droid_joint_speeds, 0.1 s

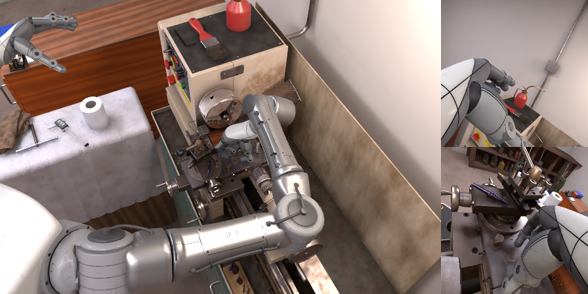R joints 50 60 -46 91 111 -80 -60, 599 -286 219, -12 -1 -99, -11 99 0, 19, tips 16 26 122, 17 76 123, 7 47 81, -11 44 72. L joints 54 38 9 141 -126 94 -87, 487 85 642, 37 -85 -37, -91 -27 -31, 104, tips 9 10 133, 25 -112 135, 7 -113 135, -11 -113 131. Torso joints 870. Camera -83 -548 1252, 55 25 -80, 37 -93 -3

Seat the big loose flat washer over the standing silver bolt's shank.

[-0.04, -0.03, -0.01, -0.03, -0.03, 0.02, -0.04, 0.81, 0.000, 0.000, 0.000, 0.000, 0.000, 0.000, 0.000, 0.000, 0.000, 0.000, 0.000, 0.000, 0.00, 0.00, -0.01, -0.01, -0.01, -0.01, 0.00, 0.00, 0.000, 0.000, 0.000, 0.000, 0.000, 0.000, 0.000, 0.000, 0.000, 0.000, 0.000, 0.000, 0.000]
